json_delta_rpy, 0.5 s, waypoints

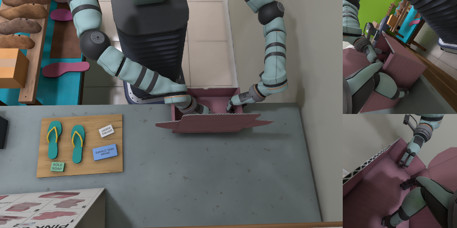R 553 106 13, 5 0 -100, 40 92 2, 81, tips 15 -6 102, 18 89 104, 3 90 105. L 552 249 20, 25 0 -97, 9 100 2, 10, tips 12 -25 105, 18 -46 103, 3 -47 102. Base. Camera 857 -96 981, -33 10 -94, 18 98 4

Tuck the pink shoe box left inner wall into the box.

{"right": {"position": {"x": -0.6, "y": -0.8, "z": -5.3}, "rotation": {"roll": 0.2, "pitch": 0.1, "yaw": 0.0}, "thumb": {"thumb_x": 2.0, "thumb_y": -0.2, "thumb_z": 0.1}, "index": {"index_x": -0.1, "index_y": 0.2, "index_z": -0.1}, "middle": {"middle_x": 1.1, "middle_y": -1.6, "middle_z": 0.7}}, "left": {"position": {"x": 6.4, "y": 2.4, "z": 74.4}, "rotation": {"roll": -0.8, "pitch": 3.0, "yaw": 2.8}, "grip": 0.55, "thumb": {"thumb_x": 0.9, "thumb_y": 14.5, "thumb_z": -0.5}, "index": {"index_x": 0.1, "index_y": -22.0, "index_z": 2.3}, "middle": {"middle_x": 0.0, "middle_y": -20.0, "middle_z": 2.7}}, "base": {"forward": 0.3, "left": 0.1, "turn_left": 0.0}}
